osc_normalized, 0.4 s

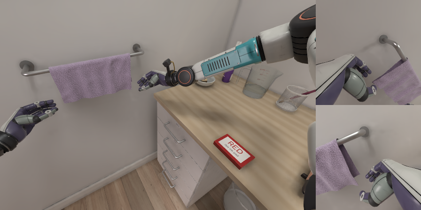R 638 -241 891, 29 81 -51, 94 -34 -1, 37, tips 15 22 122, 21 74 123, 4 73 123, -12 74 119, -28 75 108. L 650 98 902, 20 -98 -1, -98 -20 0, 33, tips 15 -24 122, 21 -71 123, 4 -72 123, -12 -72 120, -28 -74 108. Camera 149 -44 1205, 67 -39 -63, -50 -86 0

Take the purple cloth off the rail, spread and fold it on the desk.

[0.005, 0.011, -0.004, 0.015, -0.008, 0.000, 0.31, 0.000, 0.025, 0.000, 0.000, -0.004, 0.000, 0.000, 0.001, -0.006, 0.000, 0.000, 0.000, 0.000, 0.000, 0.000, 0.010, 0.003, -0.009, -0.010, -0.002, -0.002, 0.26, -0.004, 0.014, 0.004, 0.000, 0.000, 0.000, 0.000, -0.011, 0.000, 0.000, 0.000, 0.000, 0.000, 0.000, 0.000]
